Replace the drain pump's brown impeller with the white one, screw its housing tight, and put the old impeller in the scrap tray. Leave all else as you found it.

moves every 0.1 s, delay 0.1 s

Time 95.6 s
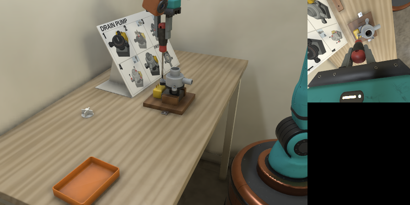C528 R506568501500600500590500457032

R500502500500424500500
R500502500500425500500
R500502500500425500500
R501502499500425500500
R501502499500425500500
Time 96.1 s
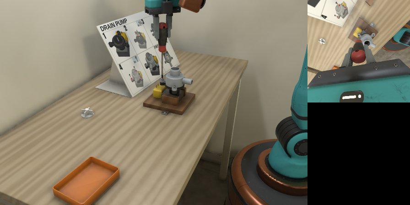C528 R506568502500600499584500554032

R501502499501431500500
R501502499501452500500
R501502499501473500500
hold
R501502500
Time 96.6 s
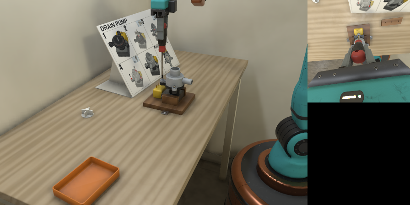C528 R506568501500600500528500596032

hold
hold
R501496500
R501491500500503500500
R501489501500522500500
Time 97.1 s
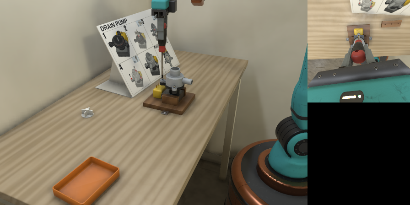C528 R506568501500600500527500596032

R502489502500545500500
R503492504500564500500
R504493505500573500500
R505494507499576501500
R506494509500577501500
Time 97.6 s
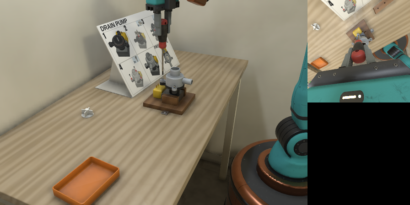C528 R506565503501600501587499550032

R508495511500577501500
R509495512500578500500
R512496512500578500500
R514496511500578501500
R516497510500577501500
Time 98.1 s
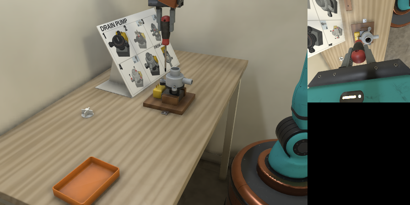C528 R510563507501600500586499449032

R518497508500577501500
R519497507500577501500
R520498504500577500500
R520499501501576500500
R519499499501575500500
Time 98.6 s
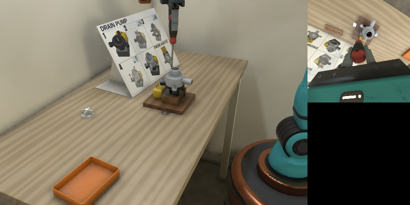C528 R517563509500600499498499400032

R519500497501574500500
R517501495501574500500
R515501494500574500500
R513501492501575500500
R512502492500575500500
